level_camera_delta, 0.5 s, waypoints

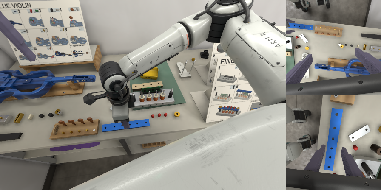R -73 454 205, 1 100 0, -13 0 99, 48. L -357 164 227, 0 100 0, -93 0 -37, 128. Base. Head -22 53. Camera 510, 0 80 60, 100 0 0

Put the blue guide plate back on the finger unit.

R495541494500501501500 L500500500 B500500500
